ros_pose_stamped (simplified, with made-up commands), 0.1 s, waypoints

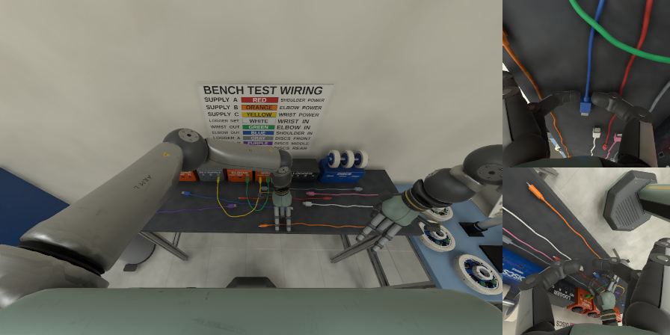R 345 -400 163, 5 17 -98, -82 58 6, 15, tips 0 -17 129, 23 100 131, 0 16 131, -23 96 135. L 461 -143 0, -7 -16 -98, 99 -11 -5, 15, tips 0 16 128, 23 -103 129, 0 -16 130, -23 -102 129. Base. Head 0 51. Camera 130 -3 707, 63 0 -78, 0 -100 0
right_pose: {position: {x: 0.3446, y: -0.3996, z: 0.1629}, orientation: {x: -0.456, y: 0.885, z: 0.065, w: 0.062}}
right_gripper: {position: 0.0151}
right_thumb: {thumb_x: 0.0000, thumb_y: -0.0172, thumb_z: 0.1287}
right_index: {index_x: 0.0230, index_y: 0.1001, index_z: 0.1314}
right_middle: {middle_x: 0.0000, middle_y: 0.0156, middle_z: 0.1305}
right_ring: {ring_x: -0.0230, ring_y: 0.0957, ring_z: 0.1351}
left_pose: {position: {x: 0.4605, y: -0.1430, z: 0.0004}, orientation: {x: 0.740, y: 0.667, z: -0.081, w: 0.038}}
left_gripper: {position: 0.0148}
left_thumb: {thumb_x: 0.0000, thumb_y: 0.0164, thumb_z: 0.1278}
left_index: {index_x: 0.0230, index_y: -0.1026, index_z: 0.1293}
left_middle: {middle_x: 0.0000, middle_y: -0.0160, middle_z: 0.1304}
left_ring: {ring_x: -0.0230, ring_y: -0.1023, ring_z: 0.1291}
base: {forward: 0.0000, left: 0.0000, turn_left: 0.000}
head: {pan: 0.002, tilt: 0.890}

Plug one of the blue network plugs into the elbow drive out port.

right_pose: {position: {x: 0.3448, y: -0.4004, z: 0.1624}, orientation: {x: -0.454, y: 0.886, z: 0.065, w: 0.060}}
right_thumb: {thumb_x: 0.0000, thumb_y: -0.0171, thumb_z: 0.1295}
right_index: {index_x: 0.0230, index_y: 0.1030, index_z: 0.1286}
right_middle: {middle_x: 0.0000, middle_y: 0.0160, middle_z: 0.1309}
right_ring: {ring_x: -0.0230, ring_y: 0.0997, ring_z: 0.1315}
left_pose: {position: {x: 0.4594, y: -0.1440, z: -0.0017}, orientation: {x: 0.740, y: 0.667, z: -0.081, w: 0.037}}
left_gripper: {position: 0.0096}
left_thumb: {thumb_x: 0.0000, thumb_y: 0.0136, thumb_z: 0.1287}
left_index: {index_x: 0.0230, index_y: -0.1021, index_z: 0.1294}
left_middle: {middle_x: 0.0000, middle_y: -0.0119, middle_z: 0.1304}
left_ring: {ring_x: -0.0230, ring_y: -0.1021, ring_z: 0.1300}
base: {forward: 0.0001, left: 0.0005, turn_left: 0.000}
head: {pan: 0.012, tilt: 0.871}
